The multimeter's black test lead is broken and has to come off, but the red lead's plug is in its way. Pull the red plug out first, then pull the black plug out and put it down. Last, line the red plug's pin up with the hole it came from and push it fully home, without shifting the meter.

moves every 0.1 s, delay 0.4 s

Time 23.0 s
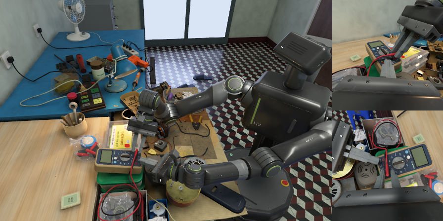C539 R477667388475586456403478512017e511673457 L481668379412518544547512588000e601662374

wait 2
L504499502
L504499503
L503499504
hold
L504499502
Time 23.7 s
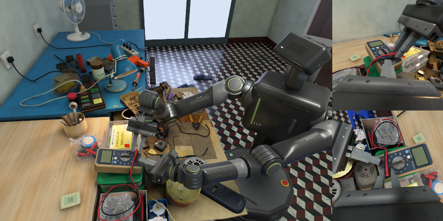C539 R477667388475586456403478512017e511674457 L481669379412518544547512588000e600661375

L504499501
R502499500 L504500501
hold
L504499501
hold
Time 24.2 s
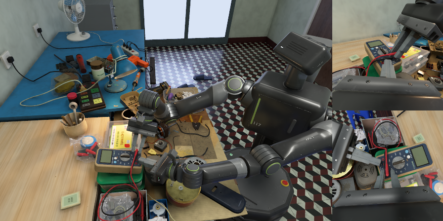C539 R477667388475586456403478512017e511674457 L480669380412518544547512588000e600661375

L503499501
L503500501
L504500501
hold
hold
L504501502
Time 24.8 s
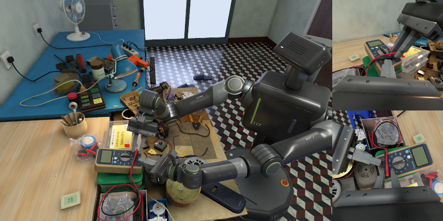C539 R477667388475586456403478512017e511674457 L480670380412518545547512588000e600659375

hold
hold
hold
hold
R502499500500500500483 L504501501
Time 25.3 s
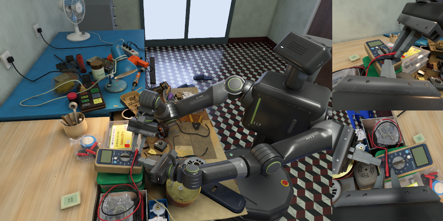C539 R477667388475586456403478512017e511674457 L480670380412517544547512588000e600660375

L504502501
L503502501
hold
hold
hold
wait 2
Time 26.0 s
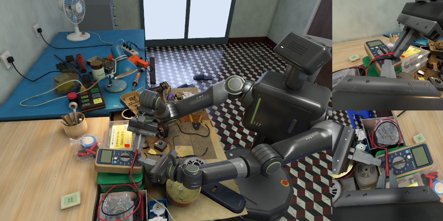C539 R477667388475586456403478512008e511674457 L480670380412517545547512588000e600659375

L503503500
hold
hold
L504503501
hold
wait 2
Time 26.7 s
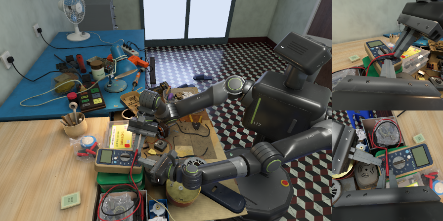C539 R477667388475586456403478512008e511674457 L480670380412517545547512588000e599657375

R501498501 L504504502
hold
R501497501 L503505501
hold
R502496501 L504506501
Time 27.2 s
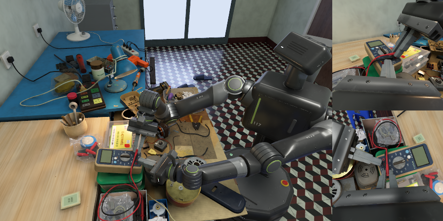C539 R477667388475586456403478512008e511674457 L480670380412517545547512588000e600658375

R502495500 L504506501
hold
R503495501 L504506501
R502498500
R501498500
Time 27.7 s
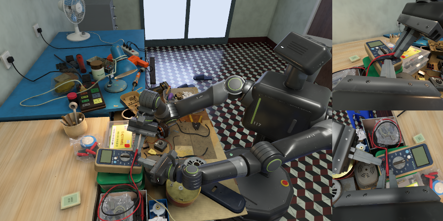C539 R477667388475587457403478512008e511674456 L480670380412516545547512588000e599657375

hold
hold
hold
hold
hold
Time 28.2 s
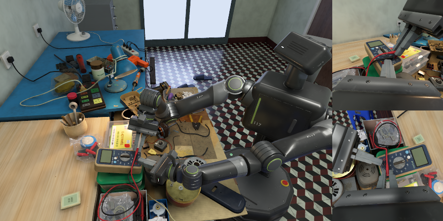C539 R478666389475586456403478512008e511673456 L480670380412516545547512588000e599656375

R500500499
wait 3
R501498500
R501496500
R501494500
R502494501
R502494501
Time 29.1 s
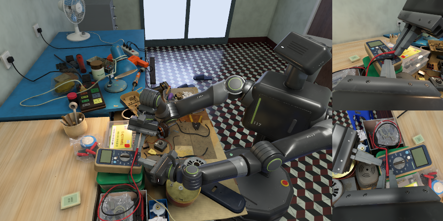C539 R478665388475586456403478512008e511673456 L480670380412516545547512588000e599656375

R502494500
R501495500
R501495500
hold
hold
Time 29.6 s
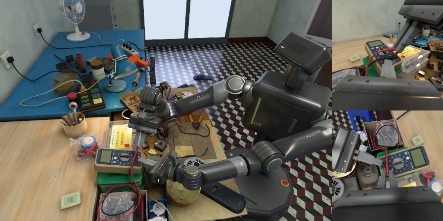C539 R478662389475586456403478512008e510671455 L480670380412516545547512588000e599656375

hold
R502498499500500499500 L504503502
R503496497 L505501502
R503495496499499499500 L505498501
R504494496498499498500 L505495501
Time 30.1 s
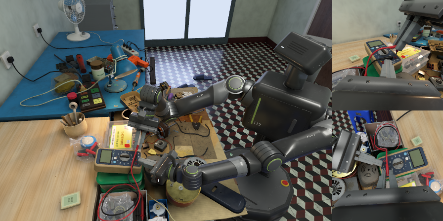C539 R478661389475586456403478512008e510670455 L480670380412516545547512588000e599656375

R504494496498500498500 L506493501500500501500
R504495494498500498500 L506492500501500504526
R504497493498500497500 L506493498501501505500
R503499494498500497500 L507493496501501505500
R502500493497499497500 L507494495502501505500
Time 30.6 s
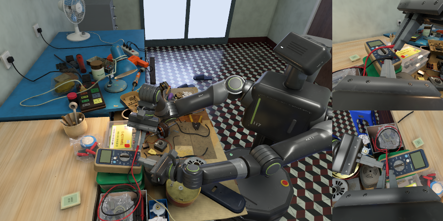C539 R479659386478586454402482512008e510668453 L481669380412517544547512588000e600662375

R502500492497499497500 L507494495502501505500
R503500491497500497500 L508495495501501505500
R505500491497500497500 L508496495501501505500
R505500491498500497500 L507497494501501504500
R505499492498499497500 L506498495501501503500
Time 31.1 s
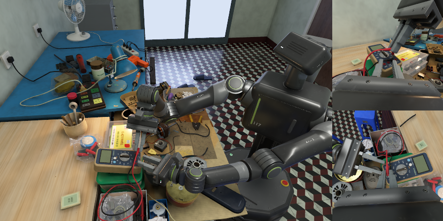C539 R480659382484585450401488512008e510668451 L482666377412508546547514587026e602665373

R506499492498499498500
R507499493
R507499494
R508498494499500499500
R508498494
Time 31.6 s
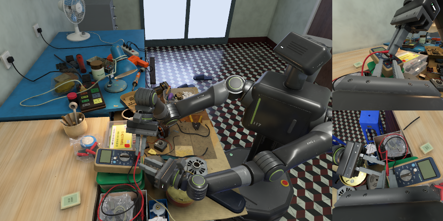C539 R482660377489584447401494511008e511668448 L484665374412501548547515587026e603665371

R508498495
R508499495
R508499495
R508499496
R507499497
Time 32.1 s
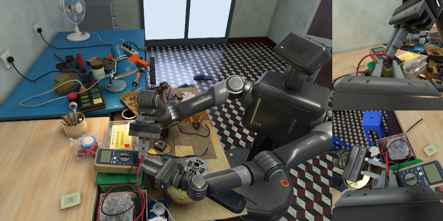C539 R485659374490583446401495511008e512669445 L484665374412501548547515587026e602665371

R507499498 L504498501
R507500498
R506500498
R505500499
L504499501
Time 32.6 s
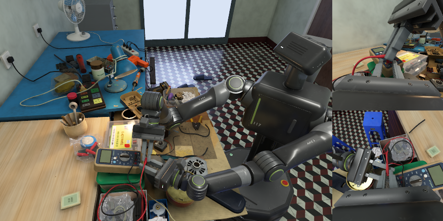C539 R489659372490583446401495512008e514670443 L484665374412501548547515587026e602665371

hold
hold
hold
hold
hold
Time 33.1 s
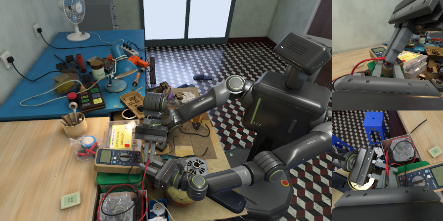C539 R490660371490583446401496511008e514671442 L484665374412501548547515587026e603665371

hold
R502498500
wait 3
R501500501
L504498501500500500494
R501501500
R501501499 L504499501500500500490
R502501499
hold
R501500500
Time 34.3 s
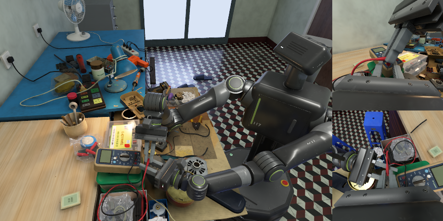C539 R490660371490583446401495511008e514671442 L484665374412501548547515587026e603665371

L504498501500500500484
hold
hold
hold
hold
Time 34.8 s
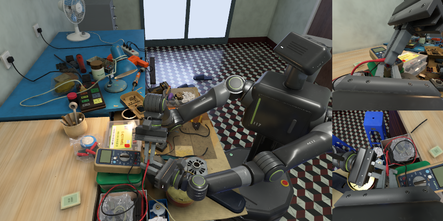C539 R490661370490583446401496511008e514672442 L484665374412502548548515587008e603666371

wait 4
R502499500500500500514
R502499500500500500512
hold
hold
hold
R501499501
hold
hold
hold
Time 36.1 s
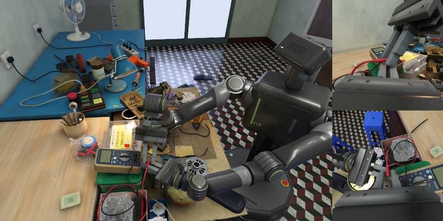C539 R490661370490583446401496511020e514672442 L484665374412502548547515587007e603666371

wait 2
R503497503
R504496505
R504496507
R503496508
R503497508
R502497508
R500497507
R498498507501500501500
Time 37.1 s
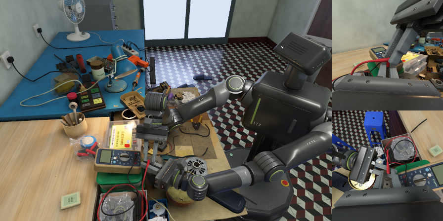C539 R491660373490583446401496511020e513671444 L484665374412502548548515587007e603666371

R496499506502500502500
R494500506502501503500
R492500507502501503500 L503499502
R491501508502500503500 L502499503499500499500
R491501507502500503500 L501500503499499498500
